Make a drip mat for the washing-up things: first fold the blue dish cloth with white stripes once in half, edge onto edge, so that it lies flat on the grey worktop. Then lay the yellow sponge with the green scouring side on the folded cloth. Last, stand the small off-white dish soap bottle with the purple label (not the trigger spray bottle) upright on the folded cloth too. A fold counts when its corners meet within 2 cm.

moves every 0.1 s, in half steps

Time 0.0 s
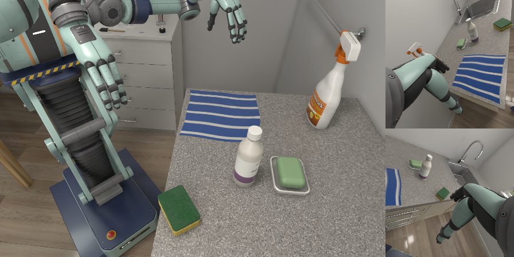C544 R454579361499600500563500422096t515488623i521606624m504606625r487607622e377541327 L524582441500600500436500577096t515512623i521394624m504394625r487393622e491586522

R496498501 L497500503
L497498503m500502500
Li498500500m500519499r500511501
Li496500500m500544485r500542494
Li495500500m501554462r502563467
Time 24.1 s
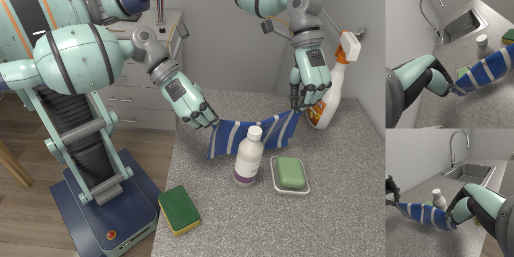C544 R512595352559579515525500403000t516540623i517554624m507545562r490543556e399558340 L564594365500600500476500597000t517460622i517446624m506455562r490457556e504542452

hold
hold
hold
hold
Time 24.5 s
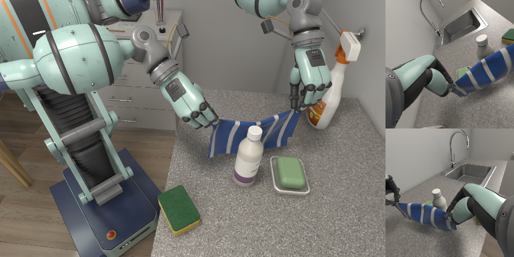C544 R512595352559579515525500403000t516540623i517554624m507545562r490543556e399558340 L564594365500600500476500597000t517460622i517446624m506455562r490457556e504542452

hold
hold
hold
hold
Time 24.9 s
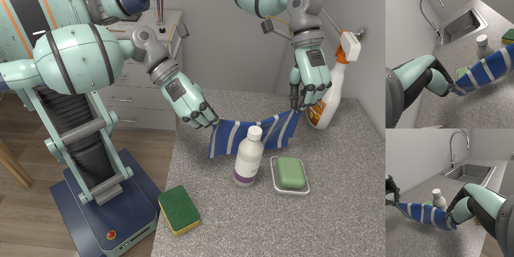C544 R512595352559579515525500403000t516540623i517554624m507545562r490543556e399558340 L564594365500600500476500597000t517460622i517446624m506455562r490457556e504542452

hold
hold
hold
R497504508502500499500 L494502511
R493510514 L494508517
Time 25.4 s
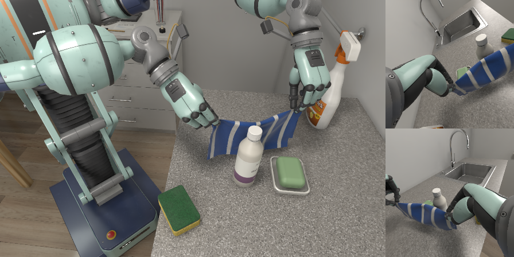C544 R512595352559579515525500403000t516540623i517554624m507545562r490543556e399558340 L563595365500600500476500597000t517460622i517446624m506455562r490457556e504542453

R491520525 L492518529
R489528537 L489526539
R488530546 L489530547
R485530549 L486532551
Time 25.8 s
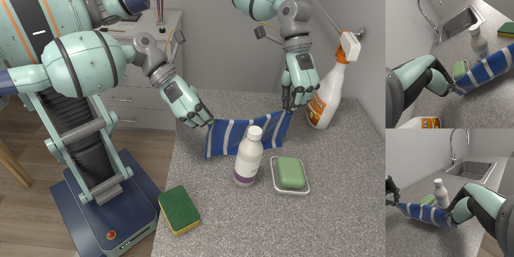C544 R510602360560579516525500403000t516540623i517554624m507545562r490543556e400561341 L562602374500600500476500597000t517460622i517446624m506455562r490457556e506542462

R486530551 L485528553
R486530553 L485526555
R486530553 L487530555
R486534551 L486534553
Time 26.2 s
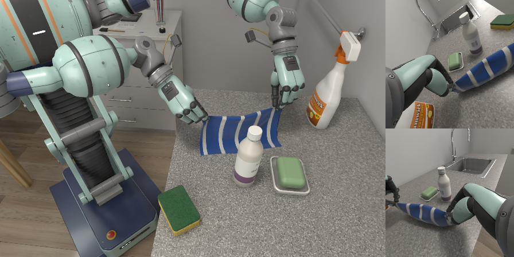C544 R507609371560579516525500403000t516540623i517554624m507545562r490543556e403564343 L559609385500600500475500597000t517460622i517446624m506455562r490457556e506543474

R486542551 L486540551
R487548548 L485546549
R487550544e510570515 L487550548
R489552543e508574516 L487550544
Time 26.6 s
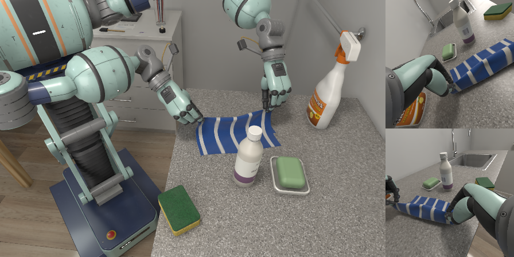C544 R505618380560579516525500403000t516540623i517554624m507545562r490543556e406573347 L557618393500600500476500597000t517460622i517446624m506455562r490457556e506547484

R489552539e507562519 L488548541
R490544534e502560516 L489542537
R491534525e501546513 L491530527
R493520516 L492518518
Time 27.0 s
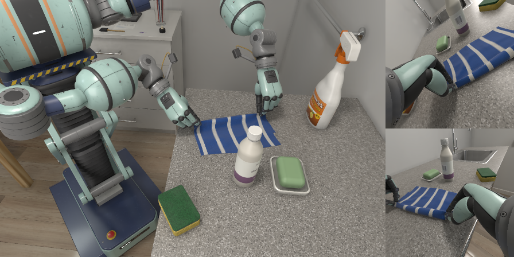C544 R503629388560579516525500403000t516540623i517554624m507545562r490543556e407584351 L555629401500600500476500597000t517460622i517446624m506455562r490457556e506552490

R497508508 L493506509
hold
hold
hold
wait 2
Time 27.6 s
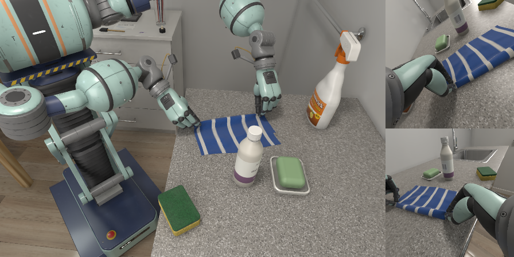C544 R503629388560579516525500403000t516540623i517554624m507545562r490543556e407585351 L555629401500600500476500597000t517460622i517446624m506455562r490457556e506552491

R498498501 L498496505
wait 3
Rt501511496i502490496m500500501r500500501 Lt499491497i501509497m500501501r500501501
Rt500502499i500498499m500499505r500499504 Lt499499499i500501499m500502504r500502504
Rt499492501i499507501m499499509r500500507 Lt498508501i499493501m500500506r500500506
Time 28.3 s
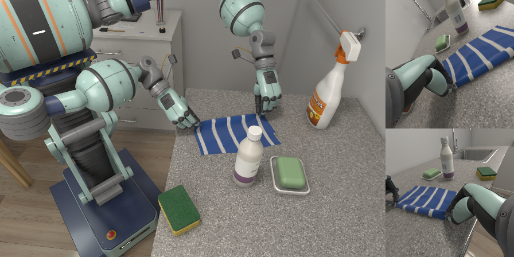C544 R503629388560579516525500403000t516540623i516555624m507544566r490542559e407585351 L555629401500600500476500597000t517461622i517446623m506456565r490458558e506552491

R499498503t499489501i498510501m499499506r500500507 Lt498511502i498489502m500501506r500502508
Rt499489501i499510501m500500503r500499505 Lm500500504r500502507
Rt500495501i499505501m500500502r500498503
Rm500500502 Li500499500m500500502
Rm500500502r500499501 Lm500500502
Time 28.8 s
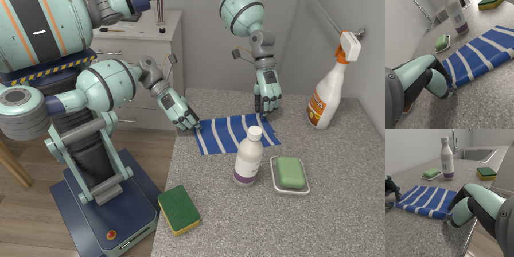C544 R503629388560579516525500403011t515529624i515565626m506544572r490540565e407584351 L555629401500600500476500597010t515471624i515435626m506456571r490460566e506552491

R496494501t500497500i500502500m500500502 L497492503t500502500i500498500m500500502
R496488501m500500502 L497486503t500503500i500497500m500500502
R498478501 L497476503499498498500m500500502
R500466500498498501500 L494464502499496498500
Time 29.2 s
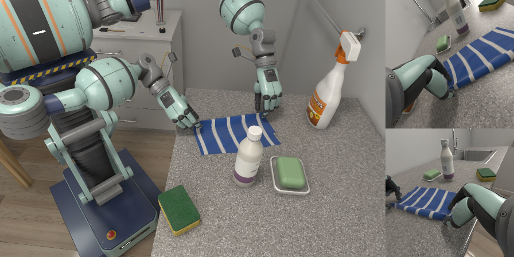C544 R503627388560579516525500403014t515526624i515567626m506544574r490540566e407583351 L555627401500600500475500597014t515474624i515433625m507456573r490460566e506551491

R501464497497492503500 L496462500500492500500
R503470490493484505500 L497468493500486500500
R505478485488476509500 L497476486500480500500e502466450
R507484480487472511500 L496486480502474499500
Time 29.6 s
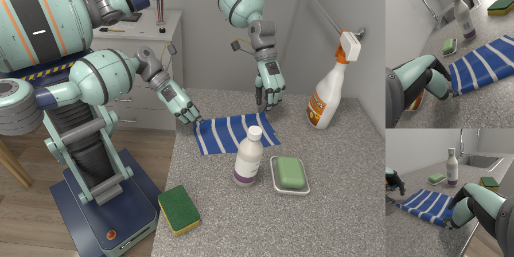C544 R504621386554582518536497407015t515526624i515567626m506544574r490540566e406577348 L555621399500600499465500594015t515474624i515433625m507456574r490460566e505545490

R509488479487470510500 L496490478502472499500
R509490479485468510500 L496492478500472500500
R508492482485468512500 L496492480500472500500
R510490481485468512500 L496490480500472500500
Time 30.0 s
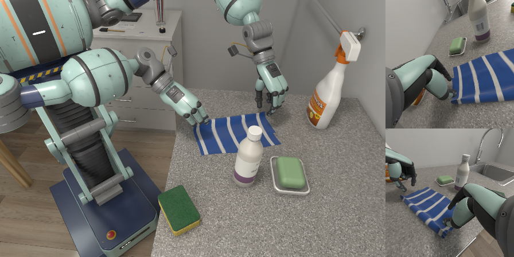C544 R506619381542588520558491419015t515526624i515567626m506544574r490540566e404572344 L555619393500600500446500584015t515474624i515433625m507456574r490460566e502534480

R510492481485468512500 L496492478499472498500
R510492481487468511500e496500495 L496496478499472498500e488476416
R508496482487468510500e497520497 L496498478500470500500e493492423
R508500482485468510500e500520500 L496502478500470500500e494500425
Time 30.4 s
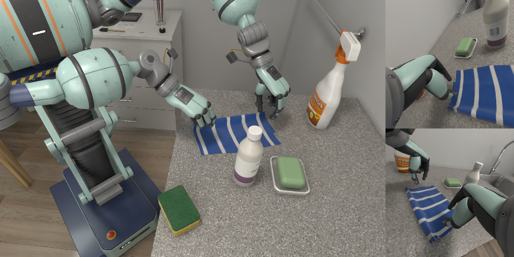C544 R508618377531593520575489434015t515526624i515567626m506544574r490540566e402570342 L555618388500600500431500573015t515474624i515433625m507456574r490460566e498525466

R510504483485468512500 L496504478500472500500e495506427
R510502483485468512500 L496504478500472500500e500516435
R509502484485470510500 L496504480499470498500e508528450
R507504484485468510500 L496504480499470498500e514538460
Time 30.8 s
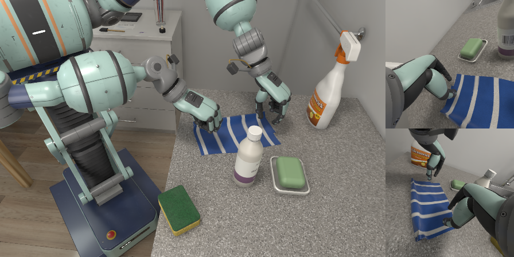C544 R511619372516598514590491458015t515526624i515567626m506544574r490540566e403569343 L555619382500600500416500554015t515474624i515433625m507456574r490460566e496523456

R507504484485468512500 L498504479500472500500e518544463
R509502484485468512500 L498502479500472500500e518546463
R507502484485470510500 L496504480500472500500e517548461
R503504486487472510500 L497504482499474498500e514548460
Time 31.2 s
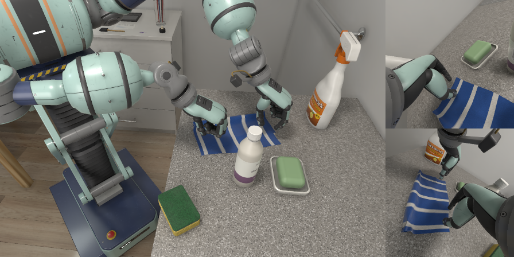C544 R513620367505600506598496482015t515526624i515567626m506544574r490540566e405568346 L556620377500600500406500534015t515474624i515433625m507456574r490460566e498528452

R501502491490476508500 L496502484499480498500e511544463
R500502496493486505500 L496500491500488500500e509538468
R497500499494492502500 L497498499500494500500e506530472
L497498503
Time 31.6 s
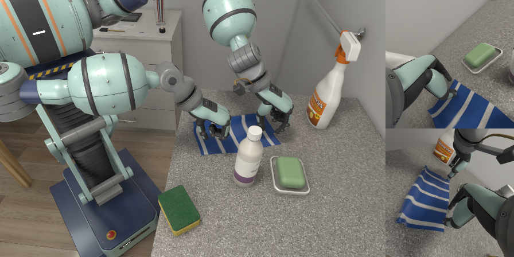C544 R514621365501600501600499495015t515526624i515567626m506544574r490540566e407569349 L556621374500600500403500524015t515474624i515433625m507456574r490460566e500532450

hold
hold
hold
R494510502 L500510504
R493522503 L502524506e513542480
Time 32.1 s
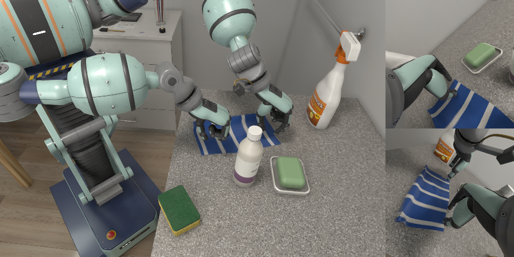C544 R514621365501600500600499495015t515526624i515567626m506544574r490540566e407569349 L556621374500600500403500524015t515474624i515433625m507456574r490460566e500533450

R493534503501500502500 L502536506e519554482
R494540502 L502542506498498501500e518558480
R494532502 L501532504e514552481
R493518503 L500518504500500500500e510542481
